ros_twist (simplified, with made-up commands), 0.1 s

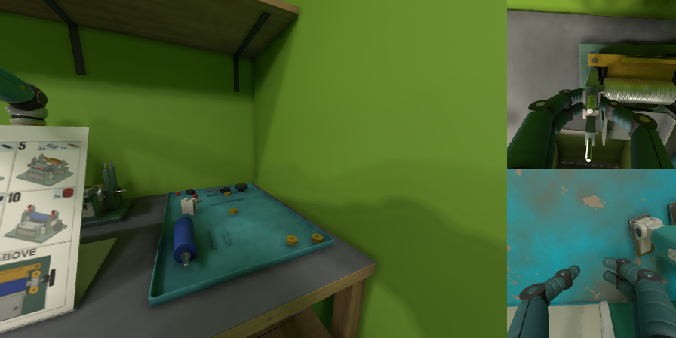R -82 -337 347, 0 0 -100, 34 94 0, 33, tips 0 -26 146, 12 24 147, -12 24 147. L 55 816 915, -6 -2 -100, 94 -34 -5, 15, tips 0 17 144, 12 -16 146, -12 -15 146. Base. Head 46 11. Camera 171 67 1048, 68 70 -19, 72 -70 0

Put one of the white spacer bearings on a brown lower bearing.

right_twist: {linear: {x: 0.000, y: 0.000, z: 0.000}, angular: {x: 0.00, y: 0.00, z: 0.00}}
right_gripper: {position: 0.033}
right_thumb: {thumb_x: 0.000, thumb_y: 0.000, thumb_z: 0.000}
right_index: {index_x: 0.000, index_y: 0.000, index_z: 0.000}
right_middle: {middle_x: 0.000, middle_y: 0.000, middle_z: 0.000}
left_twist: {linear: {x: 0.000, y: -0.001, z: -0.020}, angular: {x: 0.00, y: 0.00, z: 0.00}}
left_gripper: {position: 0.000}
left_thumb: {thumb_x: 0.000, thumb_y: 0.000, thumb_z: 0.000}
left_index: {index_x: 0.000, index_y: 0.000, index_z: 0.000}
left_middle: {middle_x: 0.000, middle_y: 0.000, middle_z: 0.000}
cmd_vel: {linear: {x: 0.000, y: 0.000}, angular: {z: 0.00}}
head: {pan: 0.00, tilt: 0.00}
